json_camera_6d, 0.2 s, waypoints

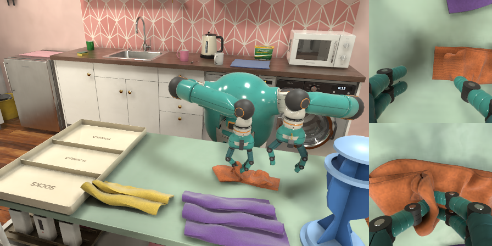R 205 168 1013, 1 91 40, 98 6 -17, 0, tips 0 -8 142, 12 8 144, -12 8 144. L 351 142 939, 0 91 41, -92 -16 35, 63, tips 0 41 145, 12 -40 147, -12 -39 147. Base. Camera 1408, 1 -91 -41
{"right": {"position": [0.205, 0.168, 1.013], "rotation": [0.177, -0.400, 0.899, 0.984, 0.058, -0.168], "gripper": 0.000, "thumb": [0.000, -0.008, 0.142], "index": [0.012, 0.008, 0.144], "middle": [-0.012, 0.008, 0.144]}, "left": {"position": [0.351, 0.142, 0.939], "rotation": [-0.389, 0.377, -0.840, -0.921, -0.164, 0.353], "gripper": 0.063, "thumb": [0.000, 0.041, 0.145], "index": [0.012, -0.040, 0.147], "middle": [-0.012, -0.039, 0.147]}, "base": [0.000, 0.000, 0.000]}

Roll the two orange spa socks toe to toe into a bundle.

{"right": {"position": [0.201, 0.171, 1.017], "rotation": [0.178, -0.400, 0.899, 0.984, 0.059, -0.168], "gripper": 0.000, "thumb": [0.000, 0.010, 0.132], "index": [0.012, -0.006, 0.137], "middle": [-0.012, -0.007, 0.137]}, "left": {"position": [0.351, 0.142, 0.939], "rotation": [-0.389, 0.377, -0.840, -0.921, -0.164, 0.353], "gripper": 0.064, "thumb": [0.000, 0.041, 0.146], "index": [0.012, -0.040, 0.146], "middle": [-0.012, -0.040, 0.146]}, "base": [0.000, 0.000, 0.000]}
